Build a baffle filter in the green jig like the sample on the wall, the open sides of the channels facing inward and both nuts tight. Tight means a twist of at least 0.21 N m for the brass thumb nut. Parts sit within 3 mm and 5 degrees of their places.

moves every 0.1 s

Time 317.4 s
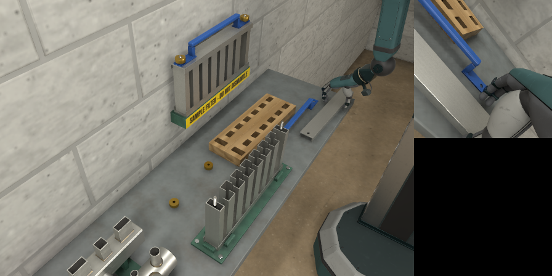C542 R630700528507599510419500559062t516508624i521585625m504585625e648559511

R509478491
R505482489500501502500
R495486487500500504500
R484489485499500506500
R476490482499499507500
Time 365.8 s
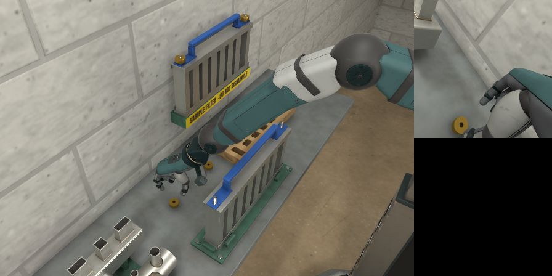C542 R481690411500600499404500528029t515516625i515577626m506544574e570577388

hold
hold
R502500502500500500500
hold
R500500499
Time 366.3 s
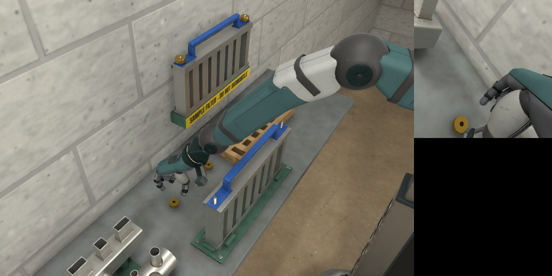C542 R481690410500600500404500528029t515516625i515577626m506544574e570577388

hold
hold
R501506501
R501512501
R502515501
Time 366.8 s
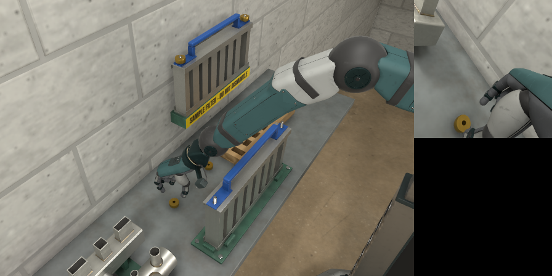C542 R481693410500600500404500528029t515516625i515577626m506544574e570579388

R502514501
R502509501
hold
hold
hold
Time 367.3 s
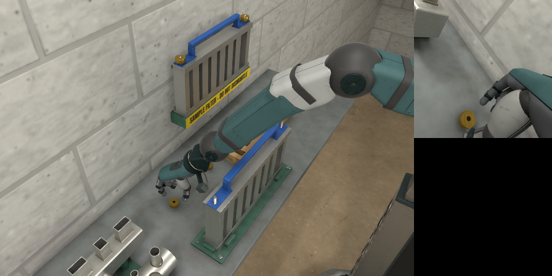C542 R481697410500600500404500528029t515516625i515577626m506544574e569581388

R500508500
R500515500
R500519500
R499517500
R500511500
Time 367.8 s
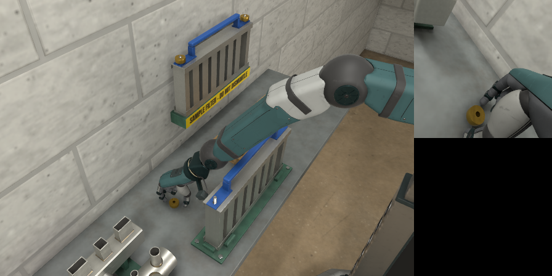C542 R481704410500600500404500528029t515516625i515577626m506544574e568587389

R500504500
hold
hold
R500500500t500512500i500488500
hold
Rt500505500i500494500
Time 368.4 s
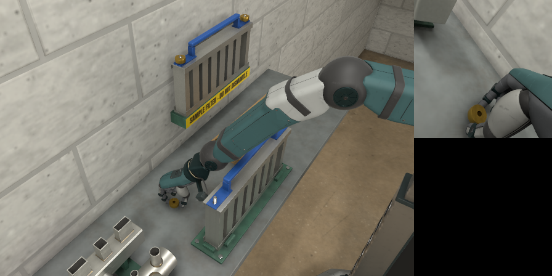C542 R481705410500600500404500528017t515525625i515569626m506543574e568588389

Rt500505499i500494499
Rt501509498i501490498m500500497
Rt501513496i502486496
Rm500500497
Rt501513497i502487496m500500497
Ri501488497m500500497
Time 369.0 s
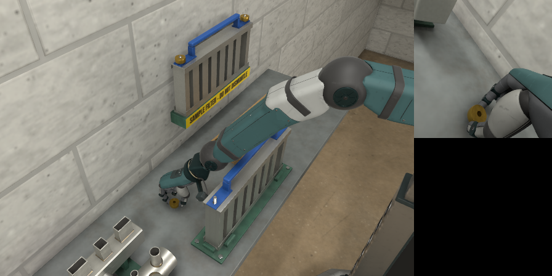C542 R481705410500600500404500528012t515528624i516565625m506544570e568588389

Rm500500497
Rm500500497
R498496502
R495488504i502487496m500500497
R496481504500501500500
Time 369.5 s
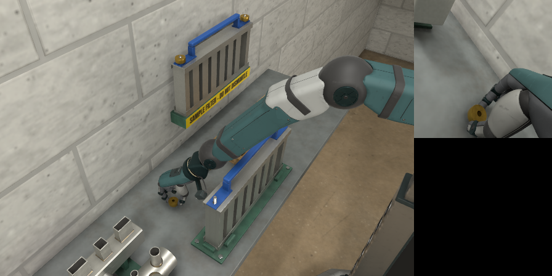C542 R480704411500600500404500528011t515528624i515566625m506544566e568587389

R500477502
R508474499m500501498
R514467497
R519460495
R522455494
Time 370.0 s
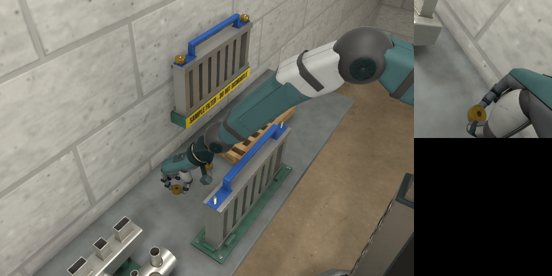C542 R485687410500600500404500529012t515528624i516565625m506545563e572571388

R524453494
R524452494
R524452493
R524453494
R526455497500501499500
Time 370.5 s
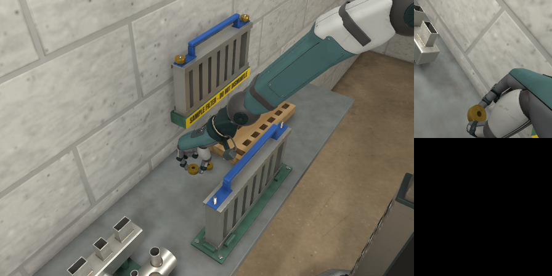C542 R497663407499600500404499529012t515528624i516565625m506545563e585547385

R530459503500502499500
R534466510500504499500
R538475517499506499500
R541484523500507499500
R544492527500508499500
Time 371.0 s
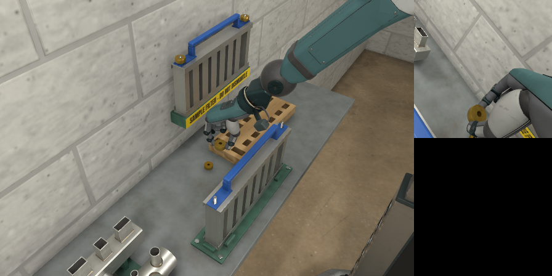C542 R515647413499600500407499536012t515528624i516565625m506545563e601532384

R545497529500509499500
R547499529500510499500
R547500526500509499500
R545500523500509499500
R540500519500508500500
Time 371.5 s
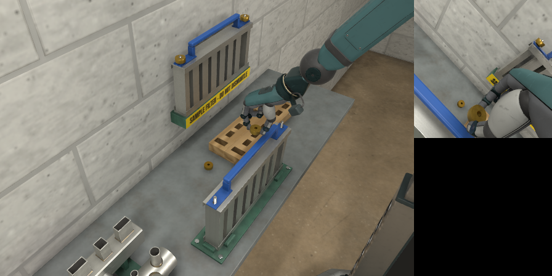C542 R538646426500600500414500551012t515528624i516565625m506545563e613525386

R532500515500506500500
R521500510500504499500
R510500506
hold
R501500501
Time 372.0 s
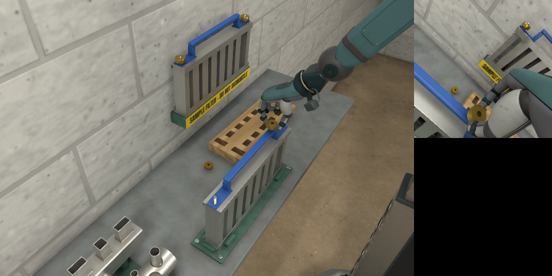C542 R548646430500600500417500556012t515528624i516565625m506545563e618524387

hold
hold
hold
R500500501
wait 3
B503500500
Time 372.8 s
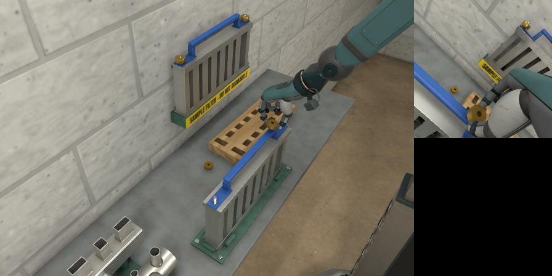C542 R548646430500600500417500556012t515528624i516565625m506545563e618524387

B511500500
R500500499 B524500500
B537500500
B548500500
B556500500
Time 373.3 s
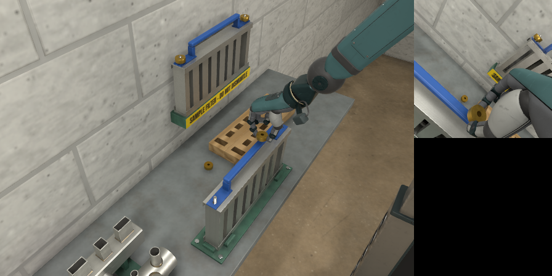C542 R538646416500600500417500556012t515528624i516565625m506545563e609524375

B563500500
B566500500
B567500500
B564500501
B559500501
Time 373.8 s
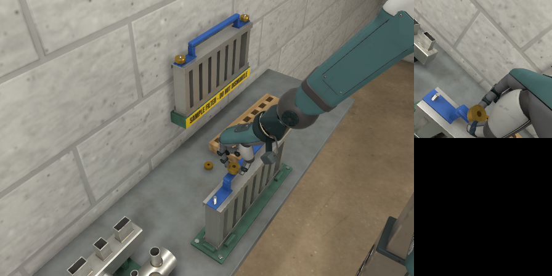C542 R518646389501600500417500556012t515528624i516565625m506545563e590524348

B552500500
B542500500
B530500500
B517500500
hold
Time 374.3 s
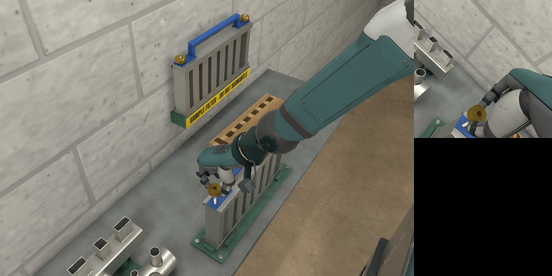C542 R509646375501600500417500556012t515528624i516565625m506545563e579524332

hold
hold
hold
hold
hold
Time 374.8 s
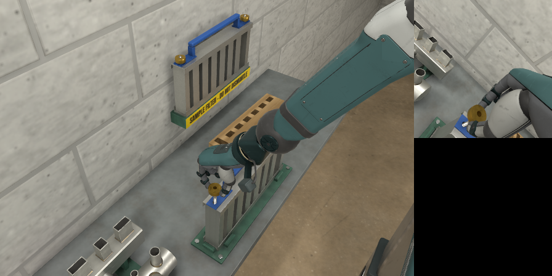C542 R509646375500600500417500556012t515528624i516565625m506545563e579524332

hold
R501505503500501500500
R501511505
R501514507500501500500
R501512507500502501500
